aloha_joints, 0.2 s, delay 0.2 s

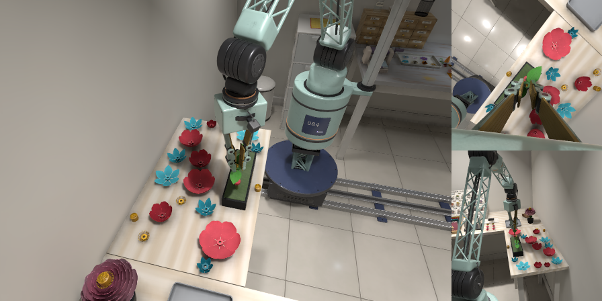R joints 24 31 101 0 48 -55, 724 -303 180, 0 0 -100, 52 -86 0, 17. Torso joints 22. Base. Camera 1278 -208 788, -69 -17 -70, -23 97 0
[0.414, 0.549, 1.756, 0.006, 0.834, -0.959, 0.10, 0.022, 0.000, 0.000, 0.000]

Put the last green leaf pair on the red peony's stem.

[0.413, 0.553, 1.758, 0.003, 0.829, -0.957, 0.07, 0.021, 0.000, 0.000, 0.000]
